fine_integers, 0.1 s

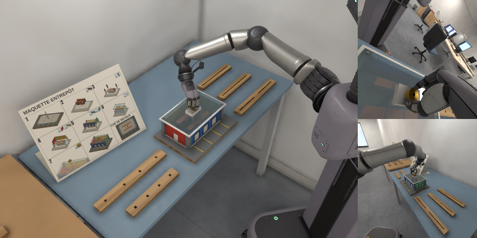R 453 -372 866, -1 -1 -100, -15 99 -1, 10, tips 11 23 104, 14 56 105, 5 36 58, -8 34 52. Base. Camera 697 658 1809, -13 -71 -69, -98 18 -1
45268,-37166,86650,2429,-31263,162,1029,1117,2316,10398,1362,5575,10524,537,3635,5760,-831,3380,5175,0,0,0

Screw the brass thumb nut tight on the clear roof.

45172,-37191,86657,-7013,-30560,135,0,1482,3504,10103,1492,4300,10160,536,3633,5499,-831,3380,4996,-17,8,-3
